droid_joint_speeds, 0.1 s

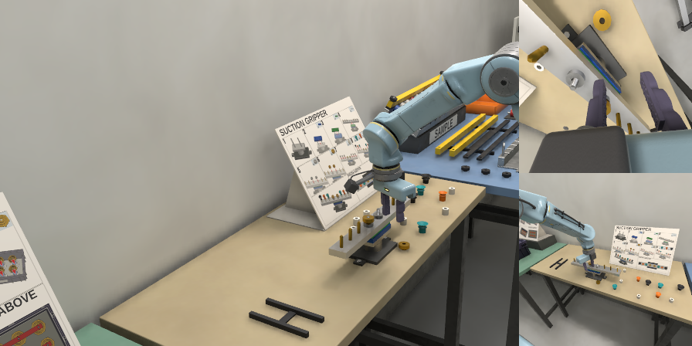R joints -11 34 -17 95 -9 63 90, 586 -19 115, -3 -6 -100, -91 42 0, 38. Torso joints 498. Base. Camera 28 1241 715, 56 -76 -34, -81 -58 -5

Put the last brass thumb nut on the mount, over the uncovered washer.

[0.20, -0.10, 0.31, 0.22, -0.22, -0.35, -1.10, 0.47, 0.000, 0.000, 0.000, 0.00]
